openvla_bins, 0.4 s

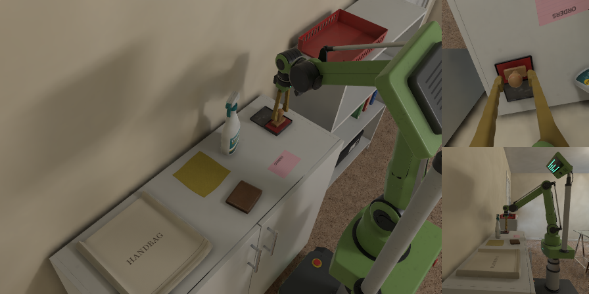R 238 -140 1737, -3 67 74, -68 53 -50, 56. Camera 1258, 4 -67 -74

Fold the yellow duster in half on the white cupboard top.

125 108 91 130 134 135 149
